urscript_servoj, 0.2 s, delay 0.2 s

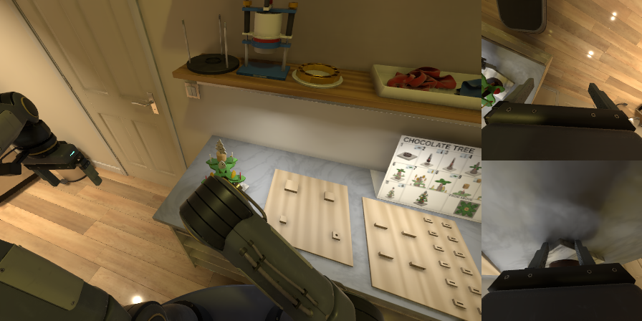R joints -62 73 -37 104 -81 -1 124, 484 53 878, 51 4 -86, -8 100 0, 52. L joints 3 11 -26 78 -13 82 -28, 399 464 1188, 0 0 -100, 0 100 0, 110. Torso joints 595. Base. Camera 52 1 1611, 70 -2 -71, -3 -100 0
servoj([-1.0906, 1.2737, -0.6397, 1.8090, -1.4207, -0.0113, 2.1642]) # right
rq_move(134) # right
servoj([0.0611, 0.1941, -0.4485, 1.3692, -0.2264, 1.4308, -0.4821]) # left
rq_move(0) # left
set_torso([0.595])
set_base([0.000, 0.000, 0.0000])

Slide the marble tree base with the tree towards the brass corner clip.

servoj([-1.0162, 1.2460, -0.5766, 1.7713, -1.2569, 0.0523, 1.9412]) # right
rq_move(135) # right
servoj([0.0603, 0.1945, -0.4482, 1.3647, -0.2266, 1.4354, -0.4820]) # left
set_torso([0.593])
set_base([0.000, 0.000, 0.0002])
